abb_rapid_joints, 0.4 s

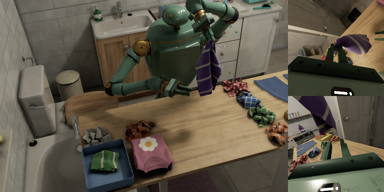R joints 48 51 -43 132 41 -29 40, 521 -81 235, 64 76 -4, 76 -65 -4, 28. L joints 147 5 -79 73 137 -142 57, 524 31 529, 70 19 -68, -57 -42 -71, 13. Torso joints 239. Base. Camera 1736 -584 1243, -77 16 -62, 26 96 -7
T_ROB_R: MoveAbsJ [48.1,51.4,-43.2,131.6,41.4,-28.8,39.8], vmax, fine, tool0;
T_ROB_R: g_MoveTo 27.6;
T_ROB_L: MoveAbsJ [146.9,5.3,-79.3,73.0,136.8,-142.3,56.9], vmax, fine, tool0;
T_ROB_L: g_MoveTo 13.2;
Set_torso [239.3];
Set_base [0.0,0.0,0.0];

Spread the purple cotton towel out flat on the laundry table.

T_ROB_R: MoveAbsJ [44.8,48.2,-40.2,132.1,37.7,-30.7,42.2], vmax, fine, tool0;
T_ROB_L: MoveAbsJ [150.0,3.0,-83.4,70.5,140.6,-142.9,60.6], vmax, fine, tool0;
T_ROB_L: g_MoveTo 9.5;
Set_base [0.1,0.0,0.0];
